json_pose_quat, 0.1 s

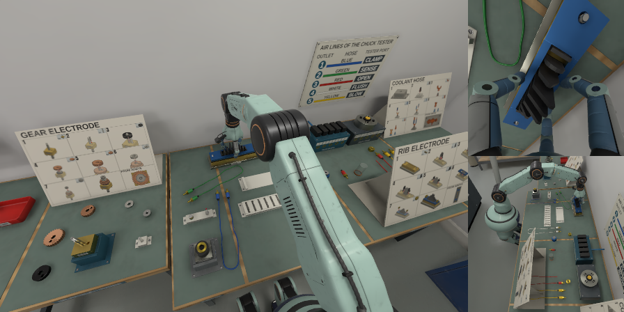R 641 -7 51, 0 -1 -100, 100 -2 0, 56, tips 0 -44 147, 26 18 145, -26 18 145. Base. Camera 52 185 650, 66 -22 -72, -32 -95 0
{"arm": {"position": [0.641, -0.007, 0.051], "rotation": [0.003, 0.716, 0.698, -0.002], "gripper": 0.056, "thumb": [0.000, -0.044, 0.147], "index": [0.026, 0.018, 0.145], "middle": [-0.026, 0.018, 0.145]}, "base": [0.000, 0.000, 0.000]}

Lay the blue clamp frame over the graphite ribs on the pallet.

{"arm": {"position": [0.641, -0.007, 0.046], "rotation": [0.003, 0.715, 0.699, -0.002], "gripper": 0.041, "thumb": [0.000, -0.026, 0.143], "index": [0.025, 0.006, 0.143], "middle": [-0.024, 0.006, 0.142]}}
